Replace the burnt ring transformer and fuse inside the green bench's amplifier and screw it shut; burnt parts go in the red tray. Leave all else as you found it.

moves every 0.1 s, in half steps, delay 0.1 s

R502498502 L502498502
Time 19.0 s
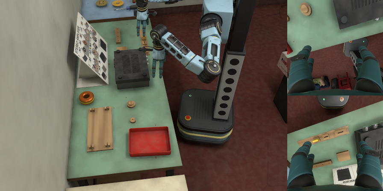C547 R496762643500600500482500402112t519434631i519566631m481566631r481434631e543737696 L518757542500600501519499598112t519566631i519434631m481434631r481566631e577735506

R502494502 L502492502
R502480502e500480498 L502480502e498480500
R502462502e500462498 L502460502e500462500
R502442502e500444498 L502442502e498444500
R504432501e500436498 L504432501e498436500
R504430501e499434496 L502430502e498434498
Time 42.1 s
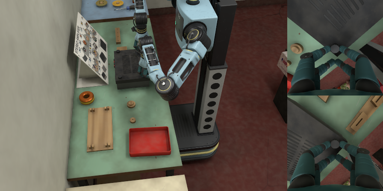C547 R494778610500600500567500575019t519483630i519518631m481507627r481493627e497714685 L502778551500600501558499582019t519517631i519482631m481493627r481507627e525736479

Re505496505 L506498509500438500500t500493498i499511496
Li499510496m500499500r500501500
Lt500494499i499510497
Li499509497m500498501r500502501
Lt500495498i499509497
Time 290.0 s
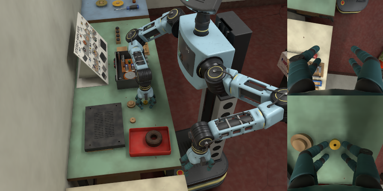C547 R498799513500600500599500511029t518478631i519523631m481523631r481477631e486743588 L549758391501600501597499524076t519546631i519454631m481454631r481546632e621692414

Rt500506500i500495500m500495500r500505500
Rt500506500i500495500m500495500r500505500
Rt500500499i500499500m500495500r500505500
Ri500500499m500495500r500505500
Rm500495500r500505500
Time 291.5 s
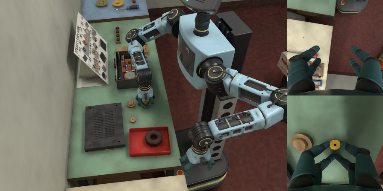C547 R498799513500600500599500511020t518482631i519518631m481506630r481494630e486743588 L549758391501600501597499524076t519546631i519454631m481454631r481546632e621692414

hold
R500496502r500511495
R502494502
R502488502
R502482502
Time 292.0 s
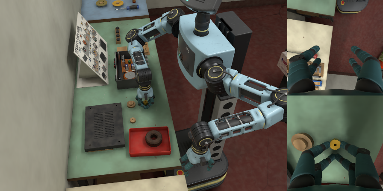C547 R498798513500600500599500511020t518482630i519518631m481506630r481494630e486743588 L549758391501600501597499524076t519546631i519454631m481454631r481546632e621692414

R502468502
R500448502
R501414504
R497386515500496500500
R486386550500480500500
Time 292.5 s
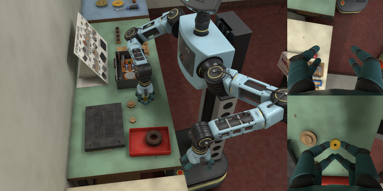C547 R498791513500600500599500511020t518483630i519518631m481506630r481494630e485740587 L549758391501600501597499524076t519546631i519454631m481454631r481546632e621692414

R469406590502460500500
R454440626502442500500
R444470646502432500500
R440488657502426500500
R441498661502426500500
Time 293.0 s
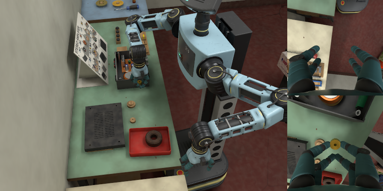C547 R491774529500600499593500536020t518483630i519518631m481506630r481494630e485730604 L549758391501600501597499524076t519546631i519454631m481454631r481546632e621692414

R444504656502430502500
R451510643502436502500
R463520608502454502500
R475530568502470500500
R487536535
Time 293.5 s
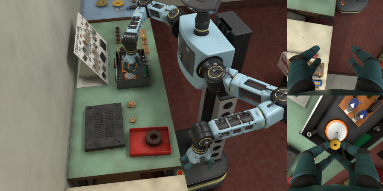C547 R480776559500600500566500575020t518483630i519518631m481506630r481494630e502718630 L549758392501600501597499524076t519546631i519454631m481454631r481546632e621692413

R493534516
R497524507
R500512502500500502500
hold
hold
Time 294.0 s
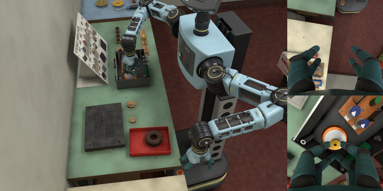C547 R478781561501600500563499578020t518483630i519518631m481506630r481494630e505718632 L549758391501600501597499524076t519546631i519454631m481454631r481546632e621692413

hold
hold
R502502502
R502506500
R504510499
R504510499
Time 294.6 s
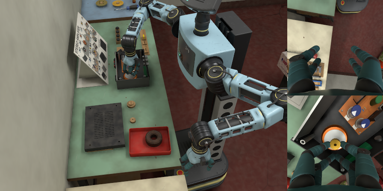C547 R478782561500600500563500578020t518483630i519518631m481506630r481494630e505718632 L549758391501600501597499524076t519546631i519454631m481454631r481546632e621692413

R502510500
R502512500
R502512502
R502510502
hold
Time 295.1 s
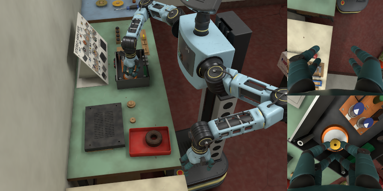C547 R478784561500600500563500578020t518483630i519518631m481506630r481494630e505719631 L549758391501600501597499524076t519546631i519454631m481454631r481546632e621692413

hold
hold
hold
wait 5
R500498502500506500500
R500498502500514500500
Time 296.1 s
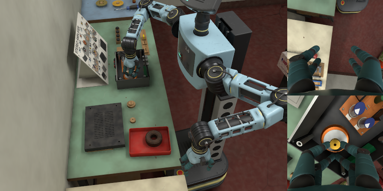C547 R478785561500600500563500578020t518482630i519518631m481506630r481494630e505719631 L549758391501600501597499524076t519546631i519454631m481454631r481546632e621692414

R498498500500526500500
R496500499500540500500
R491500498500562500500
R489500496500582502500
R485500497500610502500
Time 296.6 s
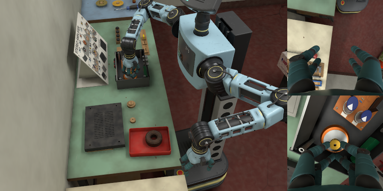C547 R477785560501600500580499560020t518482630i519518631m481506630r481494630e504720631 L549758391501600501597499524076t519546631i519454631m481454631r481546632e621692414

R481500498500632502500
R478500502498648500500
R479500506498654500500
R478500513500656500500
R481500516500658500500
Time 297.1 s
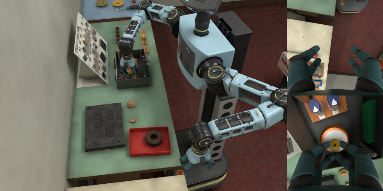C547 R474785560500600500596500473020t518482630i519518631m481506630r481494630e503721630 L549758391501600501597499524076t519546631i519454631m481454631r481546632e621692413

R482500520500658500500
R486500523500658500500e508492509
R491500526500658500500e510488510
R497500527500656500500
R504500528500656500500
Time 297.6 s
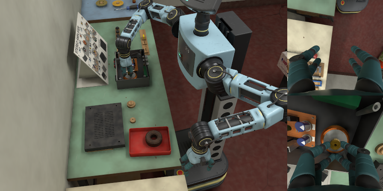C547 R471785563500600500521500402020t518483630i519519631m481506630r481494630e504721630 L549758391501600501597499524076t519546631i519454631m481454631r481546632e621692414

R508500527500656500500
R513498524500658500500
R517498521500658500500
R520500518500658500500
R523500514500656500500i500486495
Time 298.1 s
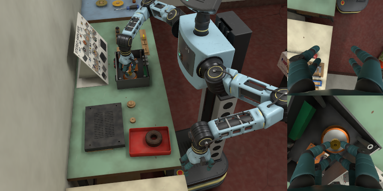C547 R473785566500600500424500435020t518483630i519519631m481506630r481494630e508719633 L549758391501600501597499524076t519546631i519454631m481454631r481546632e621692413

R524500507500656500500
R525500503500656500500
R524500497500658500500
R525500493500658500500
R522500487500658500500
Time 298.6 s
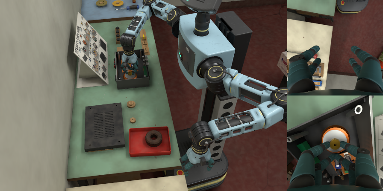C547 R476785567500600500403500525020t518482630i519518631m481506630r481494630e511718635 L549758391501600501597499524076t519546631i519454631m481454631r481546632e621692413

R517500484500658500500e493506495
R512500481500658500500
R509500482500650500500
R505500487500610500500
hold
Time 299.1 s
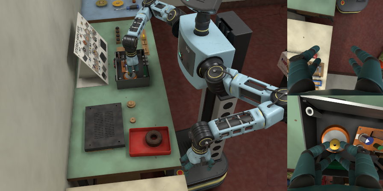C547 R479785564500600500484500599020t518482630i519518631m481506630r481494630e509720634 L549758391501600501597499524076t519546631i519454631m481454631r481546632e621691413

R500500500500526500500
R500500502
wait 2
R500498502t500507498i500491497m500492496r500508496
R501498504500496500500t500502500i500497499m500497499r500503499
R501496504500494500500t500499500i500501500m500501500r500499500
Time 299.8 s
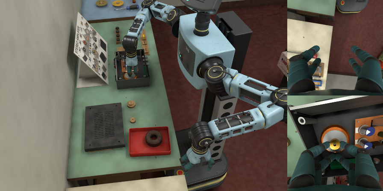C547 R479785563500600501503499600020t518482630i519518631m481506630r481494630e509721633 L549758391501600501597499524076t519546631i519454631m481454631r481546632e621691413

R501496506498482500500t500497500i500503500m500503500r500497500
R498498511498444500500t500495500i500505500m500505500r500495500
R497498517500398500500t500491500i500509500m500516500r500484500
R492500522500364500500t500493500i500505500m500516501r500484501
R490500522500348500500t500499500
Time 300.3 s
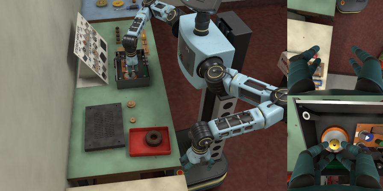C547 R479785565500600500478500598031t518475631i519522631m481512631r481488631e509719634 L549758391501600501597499524076t519546631i519454631m481454631r481546632e621691413

R484500520500342500500t500503500
R481498516500340500500m500503500r500497500
R476498511500338500500
R476500505500338500500
R475500499500338500500
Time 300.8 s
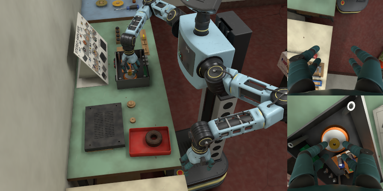C547 R476785567500600500404500528034t518475631i519525631m481524631r481476631e510718635 L549758391501600501597499524076t519546631i519454631m481454631r481546632e621691413

R476500495500338500500e484504491
R480500490500338500500
R483500485500338500500
R488498480500338500500
R491498477500340500500
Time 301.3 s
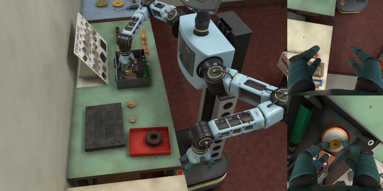C547 R472785566500600500432500427034t518475631i519525631m481525631r481475631e507719633 L549758391501600501597499524076t519546631i519454631m481454631r481546632e621692413

R497498474500340500500
R501500475500340500500
R505500476500338500500
R512500477500338500500
R518500480500338500500
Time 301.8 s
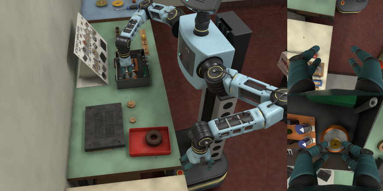C547 R471785562500600500535500406034t518475631i519525631m481525631r481475631e504722630 L549758391501600501597499524076t519546631i519454631m481454631r481546632e621692413

R523500485500338500500e493494497
R527500490500340500500
R527500494500340500500
R527500501500340500500
R526498507500338500500
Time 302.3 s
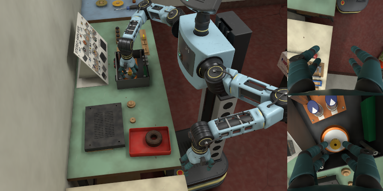C547 R475785560500600500599500489034t518475631i519525631m481525631r481475631e503721629 L549758391501600501597499524076t519546631i519454631m481454631r481546632e621692413

R525500513500338500500
R524500516500346498500
R517500513500388498500
R510500508500436500500
hold
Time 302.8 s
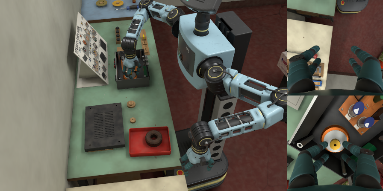C547 R478785561500600500565500576034t518475631i519525631m481525631r481475631e505719631 L549758391501600501597499524076t519546631i519454631m481454631r481546632e621692413

R500500502500492500500
hold
hold
hold
R502500502t500505500i500495500m500495500r500505500
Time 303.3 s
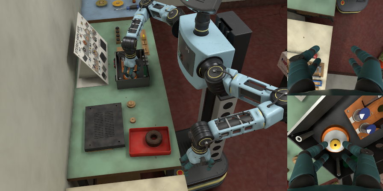C547 R478785561500600500550500587034t518475631i519525631m481525631r481475631e505719632 L549758391501600501597499524076t519546631i519454631m481454631r481546632e621692413

R502500502500502500500
R502502502500504500500t500505500m500495500r500505500
Rt500505500i500495500m500495500r500505500
R502500502500504500500i500495500m500495500r500505500
R502500502500504500500t500501499i500498499m500497499r500503499
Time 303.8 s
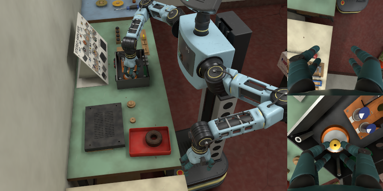C547 R478785561500600500551499586023t518481631i519520631m481520631r481480631e505719632 L549758391501600501597499524076t519546631i519454631m481454631r481546632e621692413

R500500502500508500500t500504498i500493497m500494497r500506497
R500500500500516500500t500508497i500489496m500490496r500510496
R498500498500530500500i500488496m500490496r500510496
R495498495500550500500t500509497
R491498494500584500500
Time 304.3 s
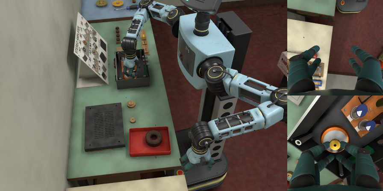C547 R478786561501600500560499580020t518482630i519518630m481508627r481492627e505719631 L549758391501600501597499524076t519546631i519454631m481454631r481546632e621692413

R486498491500616502500
R482498491500640502500i500488496
R478498494500650502500e488504490
R478498500500654502500
R478498504500654500500
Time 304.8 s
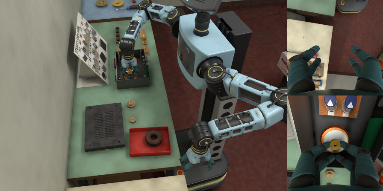C547 R475786560500600500600500510020t518482630i519518631m481507627r481493627e503722630 L549758391501600501597499524076t519546631i519454631m481454631r481546632e621692413

R480498510500656500500
R480498514500656500500
R486498519500656502500
R488498521500656502500
R493498524500656502500
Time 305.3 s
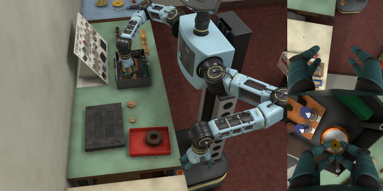C547 R472786561500600500557500418020t518482630i519518631m481507627r481493627e503722629 L549758391501600501597499524076t519546631i519454631m481454631r481546632e621692414

R499498525500656500500
R503498526500656500500
R507500525500654500500
R513500522500654500500
R517500521500654500500
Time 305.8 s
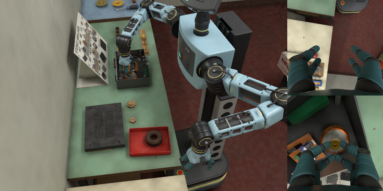C547 R472786565500600500456500410020t518482630i519518631m481507627r481493627e506721632 L549758391501600501597499524076t519546631i519454631m481454631r481546632e621692414

R522500516500656500500
R523500512500656500500
R524500507500656500500e512488510
R525500501500656500500e507490507
R524500497500656500500e505492505
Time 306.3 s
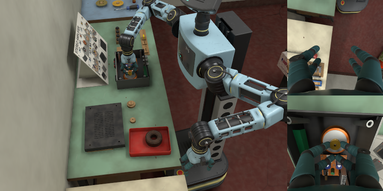C547 R475786567500600500400500495020t518482630i519518631m481507627r481493627e510719635 L549758391501600501597499524076t519546631i519454631m481454631r481546632e621692413

R523502493500656500500
R520502488500656500500
R517500484500656500500
R512500479500656500500
R508500480500648500500
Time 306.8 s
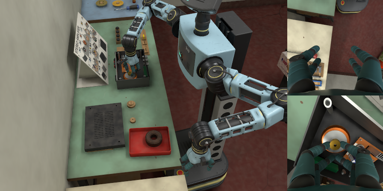C547 R478786565500600500447500585020t518482630i519518630m481507627r481493627e510719635 L549758391501600501597499524076t519546631i519454631m481454631r481546632e621691413

R505500485500610500500
hold
hold
hold
hold
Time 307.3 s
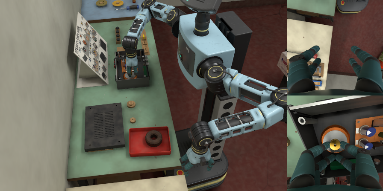C547 R479786563500600500502500600020t518482630i519518631m481507627r481493627e509721633 L549758391501600501597499524076t519546631i519454631m481454631r481546632e621691413

hold
R502498502t501506499i499491497m500499500r500501500
R502496502500498500500t500502500i500497499
R500494502500494500500t500499500i500501500m500501500r500499500
R501494504500484500500t500497499i500503500m500503500r500497500
R498496511500444500500t500495499i500505500m500506500r500494500
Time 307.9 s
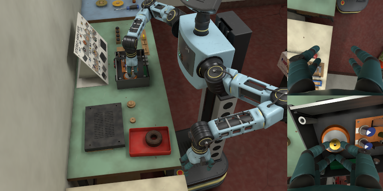C547 R479785563500600500502500600022t518481631i519519631m481507627r481493627e509721633 L549758391501600501597499524076t519546631i519454631m481454631r481546632e621691413

R497498517500400500500t500493500i500506500m500512502r500488502
R492500522498364500500t500496501i500504500m500513503r500487503
R488500523498346500500m500511503r500489503
R484498522500340500500m500507502r500493502
R481498518500338500500m500504501r500496501
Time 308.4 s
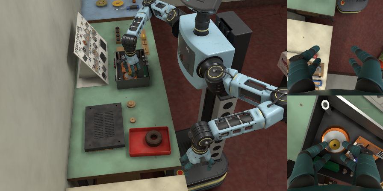C547 R478785566500600500433500574034t518475631i519525631m481521630r481479630e510719635 L549758391501600501597499524076t519546631i519454631m481454631r481546632e621691413

R478498511500340500500m500503501r500497501
R476500505500338500500
R475500499500338500500e486502493
R477500497500338500500e484502491
R480500490500338500500
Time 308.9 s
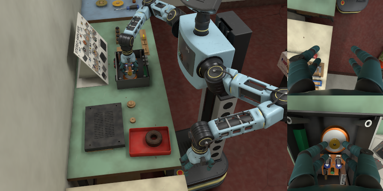C547 R474785567500600500404500474034t518475631i519525631m481525631r481475631e510719635 L549758391501600501597499524076t519546631i519454631m481454631r481546632e621691413

R483500485500338500500
R488500480500338500500
R492500479500340500500
R497498476500340500500
R501498477500340500500
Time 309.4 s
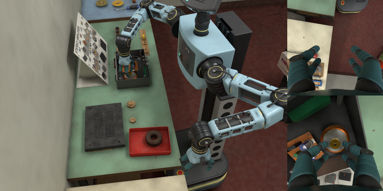C547 R471785565500600500470500405034t518475631i519525631m481525631r481475631e506720632 L549758391501600501597499524076t519546631i519454631m481454631r481546632e621692413

R507498476500338500500
R512498479500338500500
R516498480500338500500
R522500485500338500500e493494497
R525500491500338500500
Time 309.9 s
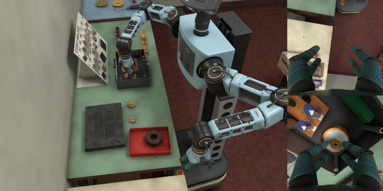C547 R472785561500600500579500438034t518475631i519525631m481525631r481475631e503722629 L549758391501600501597499524076t519546631i519454631m481454631r481546632e621692413

R527500494498338500500
R527500501500340500500
R526500505500340500500
R523498512500340500500
R521498514500346500500
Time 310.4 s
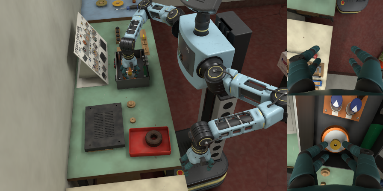C547 R476785560500600500591500542034t518475631i519525631m481525631r481475631e503721630 L549758391501600501597499524076t519546631i519454631m481454631r481546632e621692413

R515500513500388500500
R510500508500434500500
hold
hold
hold
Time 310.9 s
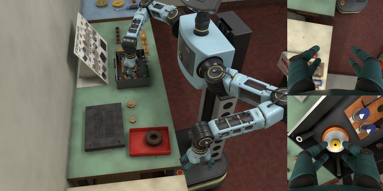C547 R478785561500600500550500587034t518475631i519525631m481525631r481475631e505719632 L549758391501600501597499524076t519546631i519454631m481454631r481546632e621692413

hold
R500500502500502500500t500505500i500496500m500495500r500505500
R503502504500504500500
Rt500505500i500496500m500495500r500505500
R502502502500504500500t500505500i500496500m500495500r500505500
R502500502500504500500t500504500i500496500m500495500r500505500
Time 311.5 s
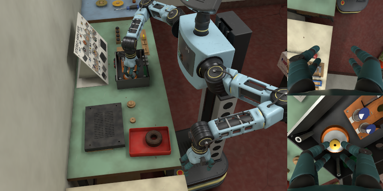C547 R478785561500600500551500586026t518480631i519522631m481521631r481479631e505719632 L549758391501600501597499524076t519546631i519454631m481454631r481546632e621692413

R502500502500506500500t501500500i500496500
R502500502500508500500t500502499i500498499m500498499r500502499
R502500500500516500500t500506498i500494498m500494498r500506498
R500500498500530500500t500510497i500490497m500490496r500510496
R495500495500550500500t500510497i500489496m500490496r500511496
